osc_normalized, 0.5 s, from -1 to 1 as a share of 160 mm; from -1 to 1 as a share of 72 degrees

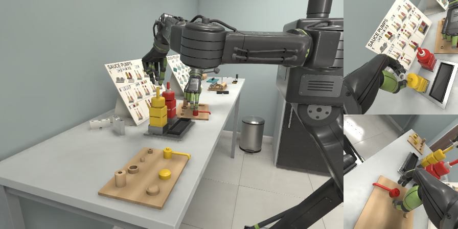R 441 -204 54, 0 0 -100, -3 100 0, 48, tips 15 15 124, 24 78 125, 6 78 125, -10 40 66, -21 39 59. L 542 49 216, 0 0 -100, -76 65 0, 16, tips 16 -31 124, 24 -62 126, 6 -62 125, -10 -43 56, -22 -41 51. Base. Camera 232 896 372, 27 -91 -31, -96 -29 0

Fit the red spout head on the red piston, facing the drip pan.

[-0.001, -0.001, -0.141, 0.000, 0.000, 0.000, 0.00, 0.000, 0.000, 0.000, 0.000, 0.000, 0.000, 0.000, 0.000, 0.000, 0.000, 0.000, 0.000, 0.000, 0.000, 0.000, 0.005, -0.009, -0.035, 0.000, 0.000, 0.000, 0.96, 0.000, 0.000, 0.000, 0.000, 0.000, 0.000, 0.000, 0.000, 0.000, 0.000, 0.000, 0.000, 0.000, 0.000, 0.000, 0.000, 0.000, 0.000]
